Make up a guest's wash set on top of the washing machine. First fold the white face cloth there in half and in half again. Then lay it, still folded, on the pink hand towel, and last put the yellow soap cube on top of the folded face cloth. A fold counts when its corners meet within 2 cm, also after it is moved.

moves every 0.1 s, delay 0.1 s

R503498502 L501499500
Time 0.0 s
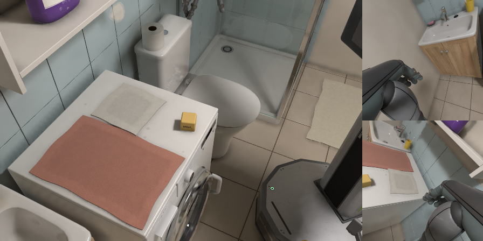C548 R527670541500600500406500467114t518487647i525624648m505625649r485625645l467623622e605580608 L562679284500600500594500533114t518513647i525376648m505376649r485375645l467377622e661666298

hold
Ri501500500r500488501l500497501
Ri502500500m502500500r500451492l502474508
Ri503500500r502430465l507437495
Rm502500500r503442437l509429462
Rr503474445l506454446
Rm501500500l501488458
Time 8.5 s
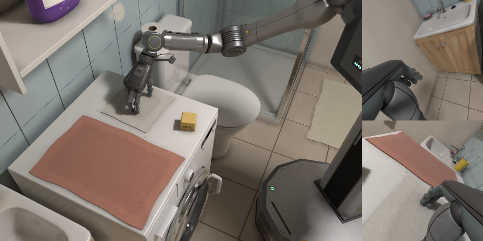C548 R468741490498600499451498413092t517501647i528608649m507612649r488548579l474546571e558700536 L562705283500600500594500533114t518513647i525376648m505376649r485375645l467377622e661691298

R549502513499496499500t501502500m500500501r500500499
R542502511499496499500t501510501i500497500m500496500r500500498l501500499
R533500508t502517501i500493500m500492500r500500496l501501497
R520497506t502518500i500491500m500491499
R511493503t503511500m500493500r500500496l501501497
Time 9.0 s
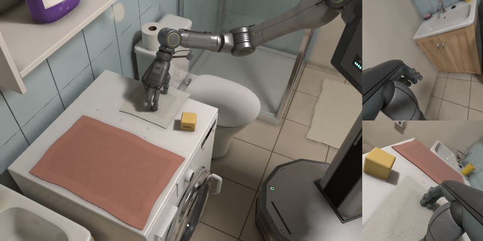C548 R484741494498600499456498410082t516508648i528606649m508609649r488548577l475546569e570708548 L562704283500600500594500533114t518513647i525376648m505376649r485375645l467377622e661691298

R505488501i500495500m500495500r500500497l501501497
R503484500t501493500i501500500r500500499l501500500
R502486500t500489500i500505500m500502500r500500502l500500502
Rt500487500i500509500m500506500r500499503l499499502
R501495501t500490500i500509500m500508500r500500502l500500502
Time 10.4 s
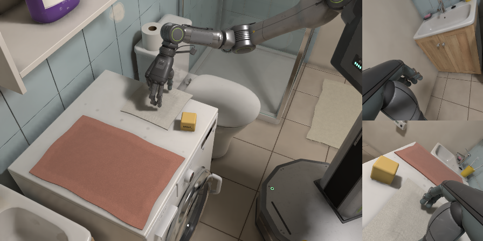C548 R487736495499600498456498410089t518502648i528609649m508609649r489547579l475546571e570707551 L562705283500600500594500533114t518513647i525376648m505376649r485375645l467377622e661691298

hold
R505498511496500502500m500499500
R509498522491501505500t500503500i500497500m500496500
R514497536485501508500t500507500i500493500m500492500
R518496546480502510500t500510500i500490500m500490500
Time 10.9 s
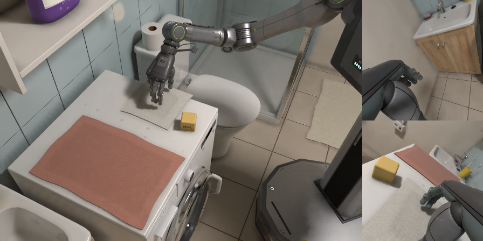C548 R488736498496600494456493411086t518504648i528607649m508607649r489547579l475546571e572707554 L562705283500600500594500533114t518513647i525376648m505376649r485375645l467377622e661691298

R520497551476502512500t500511500i500490500m500489500
R520500552473502513500t500510500i500490500m500489500
R518507544472502514500t500509500i500495500m500495500
R514516535471502514500t500502500i500495500m500495500
R510524526471502514500t500502500i500496500
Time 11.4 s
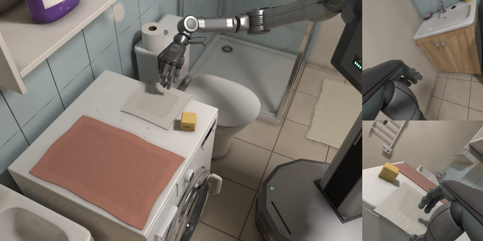C548 R495736515479589460460455421056t518519648i528593649m508592649r489547579l475546571e594705581 L562704284500600500594500533114t518513647i525376648m505376649r485375645l467377622e661691298

R507530519471501515500t500500499i500499500m500499500
R501529508474502514500t500512498i499494499m500495499r500501498l500501498
R496524495478502512500t500502500i500499500m500499500r500501500l500501500
R491515485485502509500t500506499i500496499m500496499r500501500l500500499
R489506479t500496501i501502500m500502501r500500501l500500501
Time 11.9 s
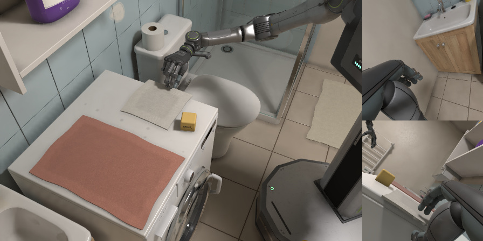C548 R495744517466569435468427440046t518524647i528588649m508588649r489548578l475547570e600712578 L562704284500600500594500533114t518513647i525376648m505376649r485375645l467377622e661691298

R491501482
R495499488l500500501
Rm500501500
hold
hold
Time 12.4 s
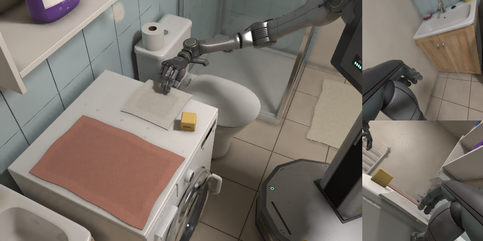C548 R492745511464564432470423443050t518522648i529590649m508589649r489548578l475547571e597715571 L562705284500600500594500533114t518513647i525376648m505376649r485375645l467377622e661691298

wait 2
R501498500t500501500m500499500
R501496500t500505500i500497500m500496500
R501494500t500506500i500496500m500495500
R500493500t500505500i500496500m500495500
R500492499t500505500i500496500m500495500
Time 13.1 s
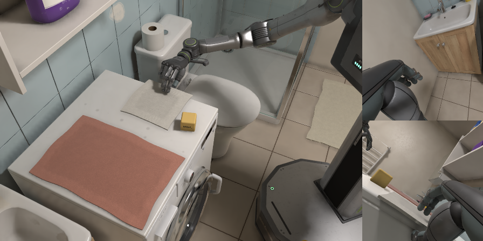C548 R492744511464564433470423443041t518527648i529586649m508585649r489548578l475547571e597715572 L562704283500600500594500533114t518513647i525376648m505376649r485375645l467377622e661691298

R500492500t500504500i500496500m500495500
R501492500t500504500i500496500m500495500
R502493502t500505500i500496500m500495500
R502493502t499505500i500496500m500495500
R502494503t499505500i500496500m500494500
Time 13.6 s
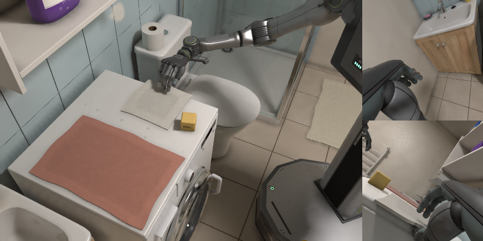C548 R492742511464564433470423443029t518533648i529580649m508578649r489548578l475547571e597715573 L562705283500600500594500533114t518513647i525376648m505376649r485375645l467377622e661691298

R502494503t500505500i500496500m500494500
R503495503t500505500i500496500m500494500
R503495502t500505500i500496500m500494500
R503496502t500505500i500496500m500494500
R502496502t500505500i500495500m500494500
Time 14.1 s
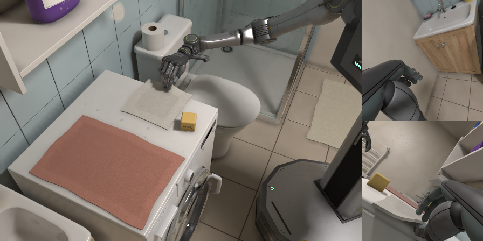C548 R492740512464564433470423443013t518540648i529574649m508568649r489548578l475547571e598714574 L562704284500600500594500533114t518513647i525376648m505376649r485375645l467377622e661691298

R502497503t500505500i500495500m500494500
R502498503t500505499i500495500m500494499
R502499503t500506499i500495500m500494499
R502498502501499499500i500495500m500494499
R499491496506499496500t500502499i500495500m500498499
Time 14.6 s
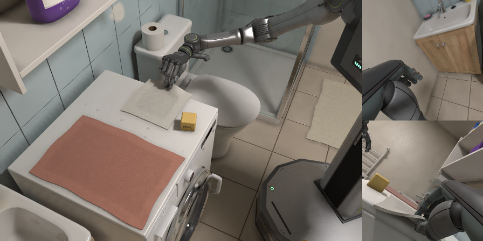C548 R493740513464564433470423443003t518544649i529567649m508562650r489548578l475547571e598713575 L562704284500600500594500533114t518513647i525376648m505376649r485375645l467377622e661691298

R496482490513499493500t500502499i499494500
R492475483519500490500i499494500
R490472480523500488500i499494499
R488472478525500487500t500508498i499497498m499496498l500500499
R486476478527500486500t501514496i499496498m499493497r499500497l500500497
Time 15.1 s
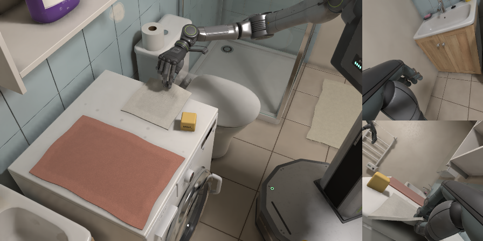C548 R491734508473580446463440429001t518542649i528560650m508562650r489548578l475547571e594709577 L562704284500600500594500533114t518513647i525376648m505376649r485375645l467377622e661691298

R485481477529501486500t502518494i498494497m499491496l501500497
R484486475532501484500r500500496l501501497
R482490471536501482500r500500497l501501497
R480492467540501480500t501516495r500500497l501501497
R477497463542501479500r500500497l500501497
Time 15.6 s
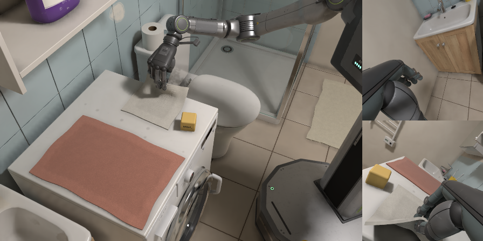C548 R486730500492598482455480413000t518544648i528560649m508561649r488548574l475548566e577704565 L562704284500600500594500533114t518513647i525376648m505376649r485375645l467377622e661691298

R476500460542501479500r500501497l500500497
R478504459536501481500r500501497l500501497
R481507460530500484500r500501497
R483510462526499487500r500501497l500501498
R484512463520499491500l500501498
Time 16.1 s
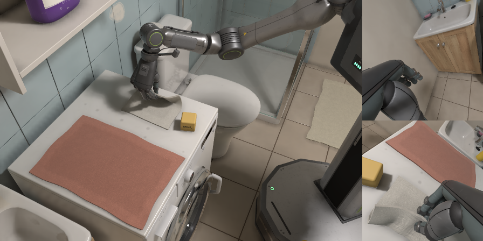C548 R477731488517594529456534417000t518544649i528560649m508560649r488549569l474549562e553696527 L562705283500600500594500533114t518513647i525376648m505376649r485375645l467377622e661691298

R483514463513499494500r499501498
R481515463508499497500r499502499
R483514467
R485512472
R488511476
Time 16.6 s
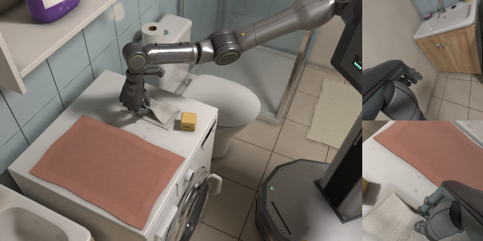C548 R470735475524587544459550424000t518543649i528560649m508560649r488551567l474550560e544681501 L562705283500600500594500533114t518513647i525376648m505376649r485375645l467377622e662691298

R491509482500499501500
hold
R499502494
hold
R502499501
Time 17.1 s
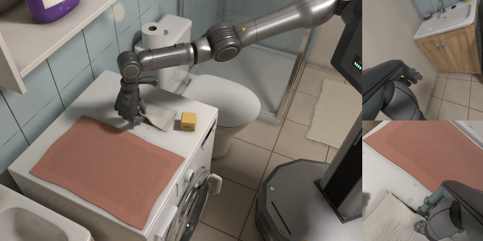C548 R467738468524586545460551424000t518543649i528560649m508560649r488551567l474550560e541669491 L562705283500600500594500533114t518513647i525376648m505376649r485375645l467377622e661691298

hold
hold
R504499500499497501500
R505498499499494502500
R506498497498492503500
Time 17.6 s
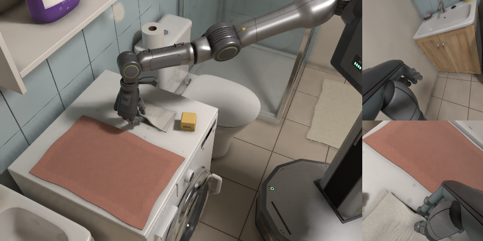C548 R466738468523587544461550423000t518543649i528560649m508560649r488551567l474550560e541668491 L562705283500600500594500533114t518513647i525376648m505376649r485375645l467377622e661691298

R506498497498491504500
hold
R504499499499496502500
hold
hold
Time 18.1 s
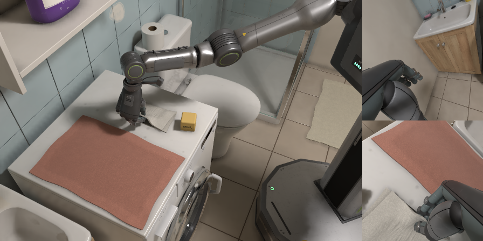C548 R467738467515588545466547419000t518543649i528560649m508560649r488551567l474550560e543676494 L562705283500600500594500533114t518513647i525376648m505376649r485375645l467377622e661691298

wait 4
R503498502
hold
R503499503
hold
hold
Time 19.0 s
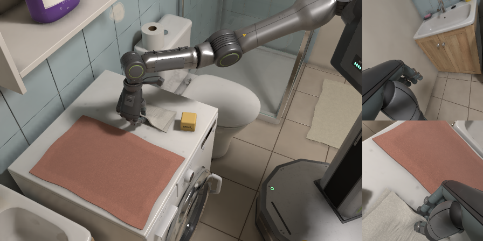C548 R467738467515588545466547419000t518544649i528560649m508560649r488551567l474550560e544677494 L562705283500600500594500533114t518513647i525376648m505376649r485375645l467377622e661691298

hold
hold
R502499501495500502500t501513496i499497499m499496498l500500501
R502498501490500504500t500498498i501511501m500511500r500500503l501499502
R502499502483500507500t499482500i501524502m500526501r501496506l501498505
R502499502477500510500t499475500i501526500m500530500r500498506l501497508
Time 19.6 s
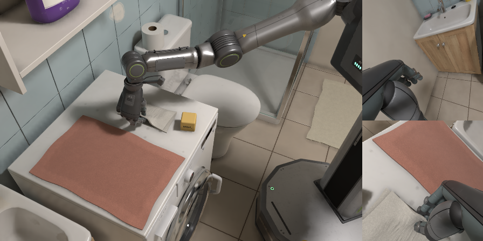C548 R467738467514590541465544417001t518544648i528562649m507562649r488551568l474550561e545680496 L562705283500600500594500533114t518513647i525376648m505376649r485375645l467377622e661691298

R502500502475500511500i499517499r500499504
R503501502474500510500i499514498r500500502l500499505
R502501501478500509500i499511499r500500502
R501501500482500507500i500506500r500500502
R500500499i500500501r500500502
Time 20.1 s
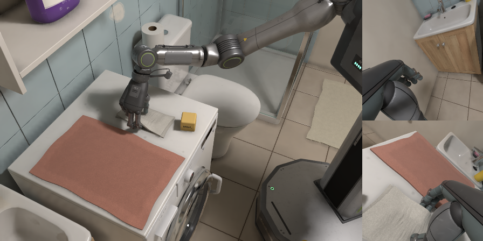C548 R467739465502599513462513408055t517519648i528592648m507592649r488548575l474546570e551694512 L562705283500600500594500533114t518513647i525376648m505376649r485375645l467377622e661691298

R500498498r500500502
R500490497497502501500r500500502
R500481498498506500500r500500502
R502478500499518500500
R504480504499531499500
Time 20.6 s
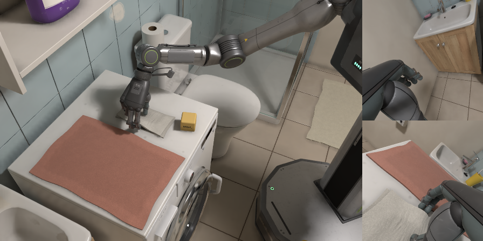C548 R466737464498600503460502408056t517519648i528593649m507592649r488548578l474546571e553697515 L562705283500600500594500533114t518513647i525376648m505376649r485375645l467377622e661691298

R507486507498543499500
R508489509498549500500
R509493510498552500500
R509494510498554501500
R509496511498554501500
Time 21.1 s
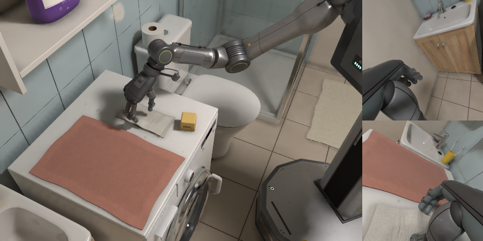C548 R469732466500600502420501440056t517519648i528593649m507592649r488548578l474546571e560705517 L562705283500600500594500533114t518513647i525376648m505376649r485375645l467377622e661691298

R510498511499554501500
R511500512499554501500
R511502511500553501500
R510502510501549502500
R509503509501542501500
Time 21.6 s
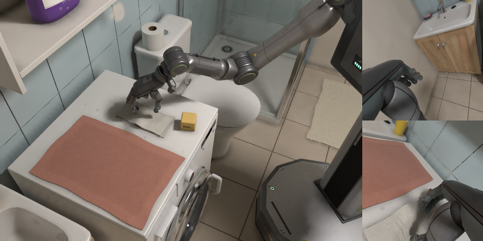C548 R472732470500600499401500513056t517519648i528593649m507592649r488548578l474546571e567714506 L562705283500600500594500533114t518513647i525376648m505376649r485375645l467377622e661691298

R507501506502529501500
R504501504
hold
R501500502
hold
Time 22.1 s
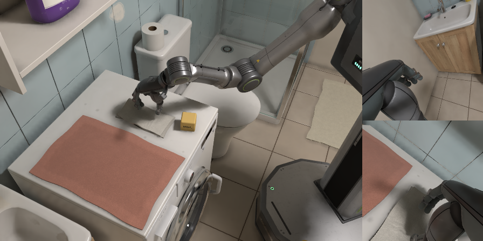C548 R474732472498600501410498543056t517519648i528593649m507592649r488548578l474546571e568714500 L562705283500600500594500533114t518513647i525376648m505376649r485375645l467377622e661691298

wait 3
R500500501
hold
hold
R500499501
hold
hold
R499502494500502500500t501497500i500503500m500503500
R497506487500503501500t501494500i500506500m500507500
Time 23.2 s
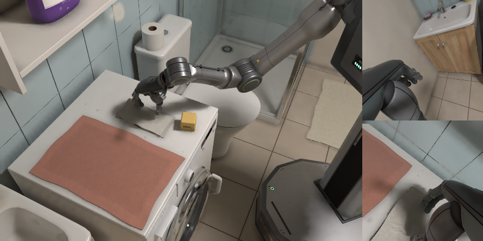C548 R474733472498600501410498544056t517519648i528593649m507592649r488548578l474546571e568713500 L562705283500600500594500533114t518513647i525376648m505376649r485375645l467377622e661691298

R496511480500505501500t500491500i500509500m500510500
R496515479500505502500t500489500i500510500m500511500
R497516484t500489500i500511500m500511500
R498517491t500492500
R498512498
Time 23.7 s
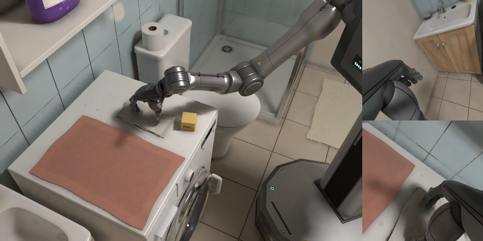C548 R472737465497600501412497548082t518506648i528605650m508606649r488548578l474546571e568712493 L562705283500600500594500533114t518513647i525376648m505376649r485375645l467377622e661691298

R498507502
R498502502
R497501503
R497501503
R497501504
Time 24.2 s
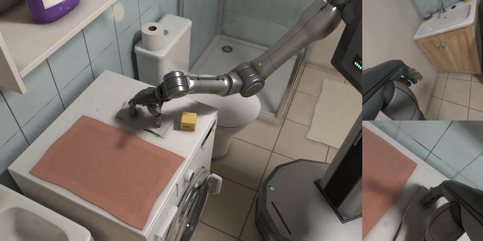C548 R471740465497600501413497549091t517501648i528609650m508609649r488548578l474546571e568712492 L562705283500600500594500533114t518513647i525376648m505376649r485375645l467377622e661691298

R499501506500496499500t501501500
R501501508499492498500
R504501512499485499500i501501499
R507501514500480499500
R509501516500477500500t500501500
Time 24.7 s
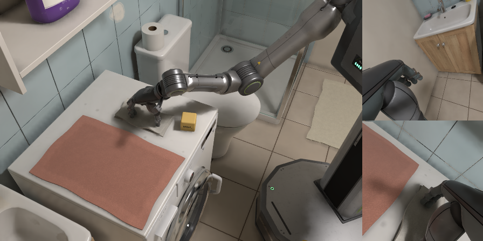C548 R471740466498600500410498543090t519501648i528609649m508609649r488548578l474546571e568713495 L562705283500600500594500533114t518513647i525376648m505376649r485375645l467377622e661691298

R509500517500475500500
R510501517500474500500t499501500
R509501517500473500500i500500501
R510501517500473500500
R510501518499473500500t498500500i500499501
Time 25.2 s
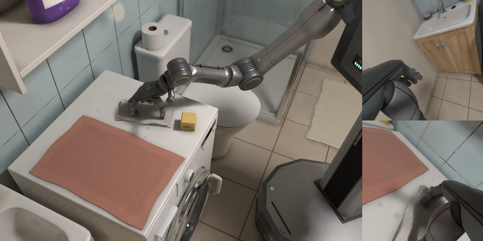C548 R473740471498600500401498512090t519502648i529610649m508610649r488548578l474546571e571717508 L562705283500600500594500533114t518513647i525376648m505376649r485375645l467377622e661691298

R510500518499473500500
R510501518499473500500
R509500517499473500500t498500500i500499500
R509501517500473500500
R509500517500474500500i500499500
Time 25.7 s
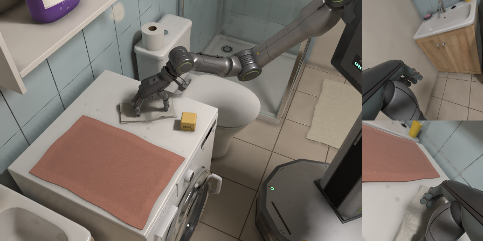C548 R477740477498600499403498477090t518502648i528610650m508610649r488548578l474546571e572718522 L562705283500600500594500533114t518513647i525376648m505376649r485375645l467377622e661691298

R510501517500474500500m499500501
R510501517499474500500t499499500
R510501518499473500500
R509501517499473500500i500499499m500499500
R509501518499473500500
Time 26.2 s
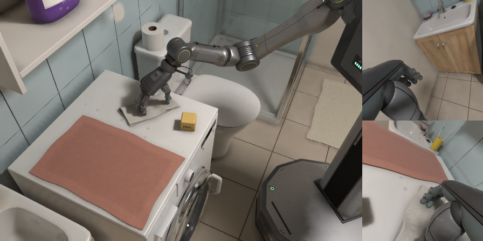C548 R480740483498600499416498446090t517503648i528610650m507610650r488548578l474546571e572716535 L562705283500600500594500533114t518513647i525376648m505376649r485375645l467377622e661691298

R509501517499473500500
R509500517499473500500t499499500
R509501517500474500500
R509500516500475500500t499498499
R508501514500478500500m501499499
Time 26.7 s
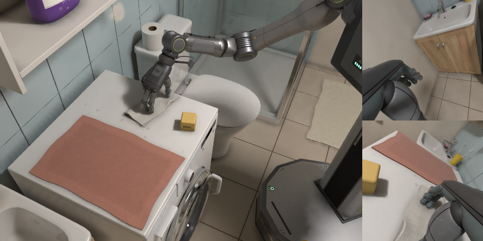C548 R483740489499600498440498420090t517502648i528609649m507610650r488548578l474546571e571711544 L562705283500600500594500533114t518513647i525376648m505376649r485375645l467377622e661691298

R507500512499482500500t500498500i500499501
R505497508i500500501
R503493505
R502487503500497500500
R501483502m500501501
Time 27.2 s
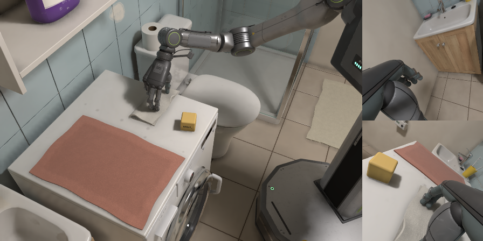C548 R485739492499600498458497409090t517501648i528609649m508609649r488548578l474546571e569708547 L562705283500600500594500533114t518513647i525376648m505376649r485375645l467377622e661691298

R501485501t501500500
Rt500501500
Rt500501500
Rt500501500
hold
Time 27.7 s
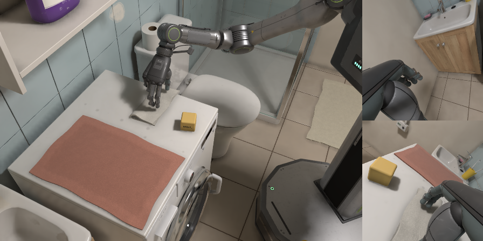C548 R485735493499600498459498409091t518501648i528609649m508610649r488548578l474546571e568706548 L562705283500600500594500533114t518513647i525376648m505376649r485375645l467377622e661691298

hold
R505504495499502500500t500496500i500504500m499504500
R509509491498503501500t500492500i500508500m499507500
R510513489t500490500i500511500m500510500
R508512490499502500500t500490499i500506500m500511499
R504508493i500506499
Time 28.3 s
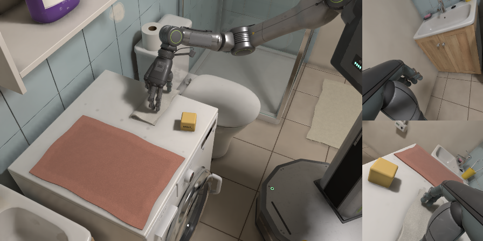C548 R487737491499600497457496410106t518494648i528618650m507617650r488548578l474546571e570708548 L562705283500600500594500533114t518513647i525376648m505376649r485375645l467377622e661691298

R501504495500501500500t500497499m500504500
R500502496
R499500496t501499500
hold
R499499498
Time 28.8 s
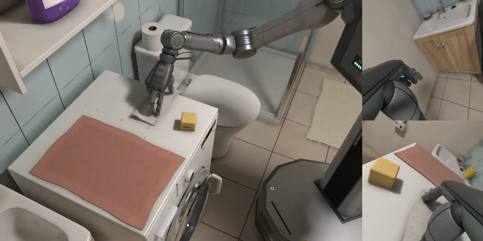C548 R487740488499600497456496410114t517486647i528624648m507625649r488548578l474546571e571710545 L562705283500600500594500533114t518513647i525376648m505376649r485375645l467377622e661691298

hold
R500499499t501502501
hold
hold
hold
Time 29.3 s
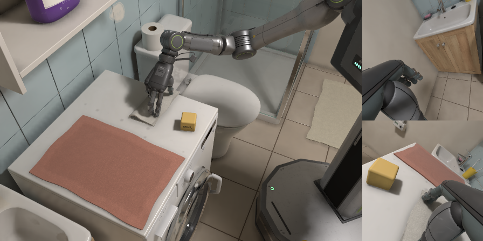C548 R487739487499600497456496410114t518487647i528624649m507625649r488548578l474546571e570710545 L562705283500600500594500533114t518513647i525376648m505376649r485375645l467377622e661691298

hold
R503500503498500501500t499508502i500497501m500497500
R505500506496499502500t499511501i500493501m500493500
R506500509495499502500t499513501i500490501m500490500
R505500510496500502500t500512500i500490500m500489500
R505501510496500502500t500510500i500491499m500489500
R505501510t500505500i500492499m500496500
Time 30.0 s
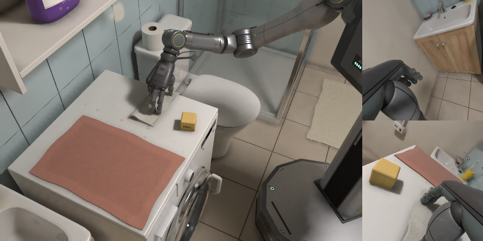C548 R488739489497600493457493410097t517499648i528613650m507614649r488548578l474546571e572710548 L562704283500600500594500533114t518513647i525376648m505376649r485375645l467377622e661691298

R505501511t500504500i500497500m500496500
R505501511t501504500m500499499
R505502512t501508500i500497500m500495499r500500498l501500499
R505502511t500499500i500499500m500498500r500499500l501500500
R504502509r500500501
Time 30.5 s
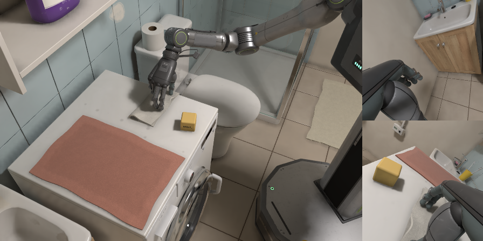C548 R489739493496600491457490410077t518511648i528605649m507606648r488548578l475546570e575710553 L562705283500600500594500533114t518513647i525376648m505376649r485375645l467377622e661691298

R503502507t500493500i500501500r500500501l500500501
Rt500493500
hold
Rt500494500
hold
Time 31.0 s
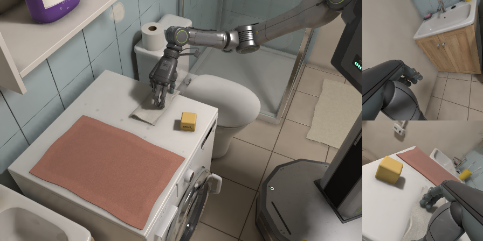C548 R490739494496600491457490410082t518506648i528606649m507606649r488548579l475546571e575710554 L562705283500600500594500533114t518513647i525376648m505376649r485375645l467377622e661691298

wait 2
R501503499501500499500t501495500i500502500m500503500
R500504497503500498500t501490500i500506500m500506500
R500504496504500498500t501486499i500509500m500509500
R499504496t501484498i500510500m500510500
R499503497t501487498
